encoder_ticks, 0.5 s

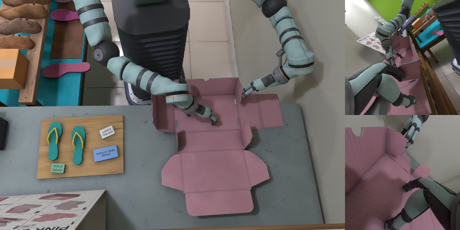R joints 64 6 -43 60 71 -70 4, 552 108 13, 4 0 -100, 44 90 2, 81, tips 13 -8 102, 18 89 104, 4 90 105. L joints 35 51 -10 80 127 -105 -29, 499 309 63, -1 -13 -99, -23 97 -13, 49, tips 13 -9 105, 18 -70 106, 4 -70 106. Torso joints 263. Base. Camera 857 -96 981, -33 10 -94, 18 98 4
2778,2116,1556,2732,2856,1255,2089,81,13,-8,102,18,89,104,4,90,105,2452,2625,1940,2964,3497,850,1715,49,13,-9,105,18,-70,106,4,-70,106,263,0,0,2048

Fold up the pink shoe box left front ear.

2781,2108,1552,2708,2857,1254,2081,81,15,-7,103,18,89,104,4,90,106,2518,2592,1825,3003,3531,749,1772,50,13,-9,105,18,-70,105,3,-70,105,261,0,0,2048
